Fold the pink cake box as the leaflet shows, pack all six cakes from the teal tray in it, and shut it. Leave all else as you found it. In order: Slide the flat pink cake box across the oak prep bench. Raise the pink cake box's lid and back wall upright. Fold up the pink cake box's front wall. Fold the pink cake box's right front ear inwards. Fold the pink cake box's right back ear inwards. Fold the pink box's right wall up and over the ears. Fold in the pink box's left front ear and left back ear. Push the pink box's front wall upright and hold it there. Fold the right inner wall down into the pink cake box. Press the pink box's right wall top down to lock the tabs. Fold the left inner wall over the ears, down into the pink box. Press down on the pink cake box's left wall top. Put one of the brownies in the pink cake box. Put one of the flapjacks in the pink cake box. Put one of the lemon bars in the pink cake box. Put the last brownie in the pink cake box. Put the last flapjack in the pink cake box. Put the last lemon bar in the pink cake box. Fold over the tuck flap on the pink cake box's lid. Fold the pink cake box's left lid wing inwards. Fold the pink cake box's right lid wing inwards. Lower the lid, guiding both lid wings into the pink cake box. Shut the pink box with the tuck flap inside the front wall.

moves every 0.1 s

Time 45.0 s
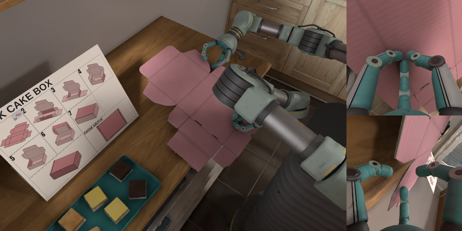C552 R540692470438548438469412464044t500469632i526515633m474515633e637661469 L562703405445577533434436539008t500513646i510494647m489494646e541618365

Lm499497501
Li501497501
R499498496
R495497492499499501500 Lm499497501
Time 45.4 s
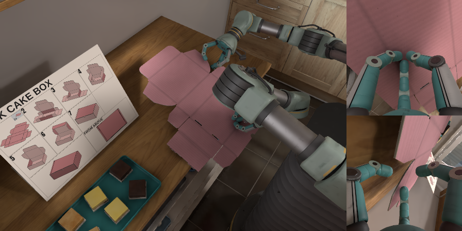C552 R540692470438548438469412464044t500469632i526515633m474515633e637661469 L562703405445577533434436539009t500513646i510494647m490494646e541618365

R492497488499499502500 Li502498501m499497501
R490497485498499503500
R490497484498499503500
R489496484498499503500
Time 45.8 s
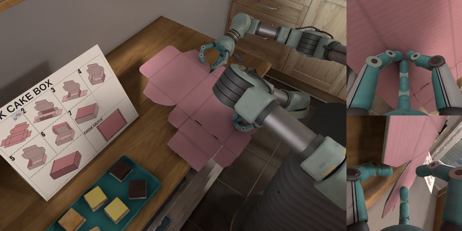C552 R537692466437544436472410466044t500469632i526515633m474515633e635662468 L562703405445577533434436539009t500513646i510493647m490493646e541618365

R488495485498499503500 Lm498497501
R487495485498499503500
R487496484498499503500
R488496484498500503500 Lm498498501
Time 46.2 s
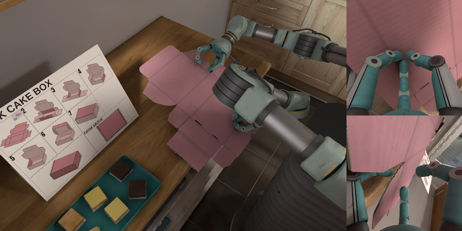C552 R532690461437541434475409468044t500469632i526515633m474515633e632663466 L562703405445577533434436539009t500513646i511493647m489493646e541618365

R489496484498500503500 Li502499500
R489496484498499504500
R491496487498499503500
hold
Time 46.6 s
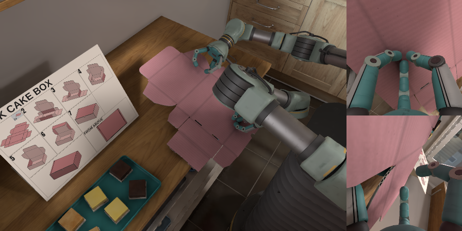C552 R529690457436537433478407470044t500469632i526515633m474515633e630665464 L562703405445577533434436539010t500513646i512493646m489493646e541618365

hold
R500498497 Lm498498502
Li500500501
hold
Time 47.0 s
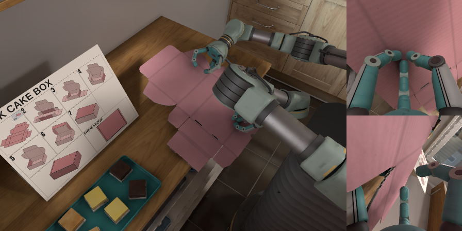C552 R529689457436537433479407470044t500469632i526515633m474515633e629665464 L562703405445577533434436539010t500513646i512493647m490494647e541618365

Li499501500
hold
L501497499
L501494500500500501500m498498501
